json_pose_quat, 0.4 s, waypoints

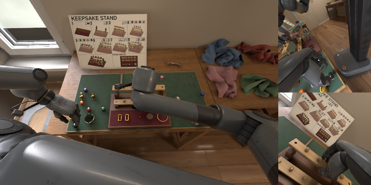R 455 104 129, 1 0 -100, 96 29 1, 22, tips 17 27 123, 25 65 125, 6 66 124, -14 65 121. L 239 358 72, -21 1 -98, -18 98 5, 18, tips 17 -22 124, 26 -70 125, 6 -44 75, -13 -40 66. Base. Head 14 58. Camera 117 17 635, 51 13 -85, 24 -97 0
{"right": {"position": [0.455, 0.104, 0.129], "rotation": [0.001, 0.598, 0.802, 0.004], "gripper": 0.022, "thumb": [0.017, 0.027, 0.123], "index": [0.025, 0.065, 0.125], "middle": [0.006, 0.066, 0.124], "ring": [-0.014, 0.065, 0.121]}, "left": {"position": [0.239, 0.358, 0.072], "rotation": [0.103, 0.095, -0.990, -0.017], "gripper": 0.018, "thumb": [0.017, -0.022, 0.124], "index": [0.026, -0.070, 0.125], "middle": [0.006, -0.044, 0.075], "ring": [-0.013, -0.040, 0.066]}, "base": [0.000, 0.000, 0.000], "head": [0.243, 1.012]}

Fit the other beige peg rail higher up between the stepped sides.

{"right": {"position": [0.455, 0.105, 0.119], "rotation": [0.006, 0.591, 0.807, 0.009], "gripper": 0.007, "thumb": [0.021, 0.059, 0.111], "index": [0.023, 0.045, 0.118], "middle": [0.006, 0.059, 0.121], "ring": [-0.014, 0.059, 0.119]}, "left": {"thumb": [0.016, -0.023, 0.123], "index": [0.025, -0.070, 0.125], "ring": [-0.013, -0.040, 0.067]}}
